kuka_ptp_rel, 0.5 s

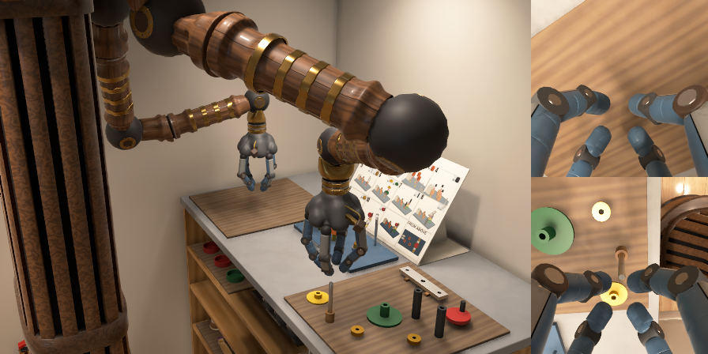R joints 64 76 -127 129 54 -73 -54, 432 -243 162, 1 1 -100, -64 77 0, 30, tips 0 -25 179, 25 0 179, 0 25 179, -24 0 178. L joints 85 29 -89 105 30 -103 26, 550 391 109, 0 0 -100, -97 -25 0, 33, tips 0 26 178, 27 0 179, 0 -26 178, -27 0 179. Torso joints 604. Base. Camera -222 -1219 826, 42 83 -36, 89 -45 -1

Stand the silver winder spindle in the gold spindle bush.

R: PTP_REL {A1 0.48, A2 -0.29, A3 -0.98, A4 -0.14, A5 -0.94, A6 0.50, A7 -0.06}
R: GRIP(30.6)
L: PTP_REL {A1 0.12, A2 -0.03, A3 -0.09, A4 0.13, A5 -0.04, A6 -0.05, A7 0.01}
